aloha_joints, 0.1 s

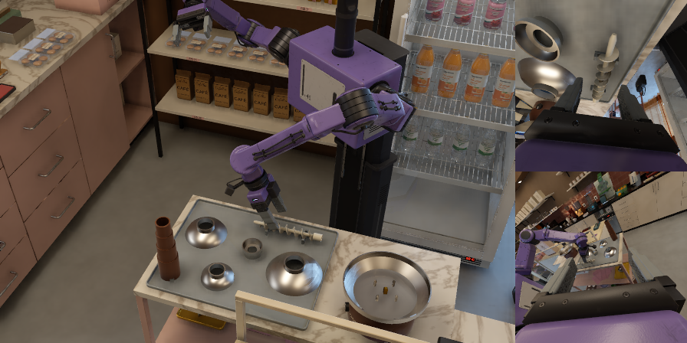R joints 143 117 79 124 114 80 -35, 379 -341 380, 59 77 -23, 70 -63 -32, 94. L joints 127 17 36 95 97 96 -37, 468 205 69, -25 38 -89, -83 -55 0, 65. Torso joints 791. Camera 1274 1179 1319, -46 -61 -65, -79 61 0
[2.217, 0.298, 0.626, 1.659, 1.691, 1.682, -0.650, 0.69, 2.492, 2.042, 1.376, 2.170, 1.988, 1.402, -0.618, 1.00, 0.791]

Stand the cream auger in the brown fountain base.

[2.213, 0.303, 0.623, 1.667, 1.687, 1.672, -0.641, 0.69, 2.492, 2.042, 1.377, 2.170, 1.988, 1.402, -0.618, 1.00, 0.791]
